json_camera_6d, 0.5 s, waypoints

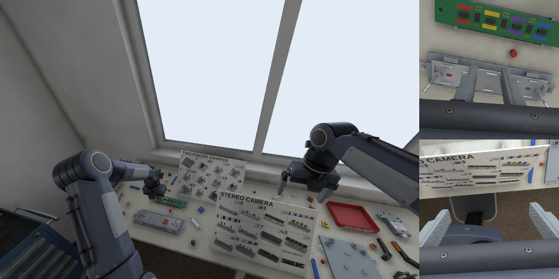R 293 180 455, 0 84 55, 97 13 -20, 110. L -288 343 788, 0 83 55, 99 7 -10, 32. Base. Camera 829, 0 -83 -55
{"right": {"position": [0.293, 0.180, 0.455], "rotation": [0.236, -0.534, 0.812, 0.972, 0.130, -0.197], "gripper": 0.110}, "left": {"position": [-0.288, 0.343, 0.788], "rotation": [0.122, -0.550, 0.826, 0.992, 0.069, -0.101], "gripper": 0.032}, "base": [0.000, 0.000, 0.000]}

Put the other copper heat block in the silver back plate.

{"right": {"position": [0.292, 0.180, 0.455], "rotation": [0.236, -0.534, 0.812, 0.972, 0.130, -0.196], "gripper": 0.110}, "left": {"position": [-0.395, 0.293, 0.896], "rotation": [-0.144, -0.548, 0.824, 0.990, -0.080, 0.120], "gripper": 0.032}, "base": [0.000, 0.000, 0.000]}
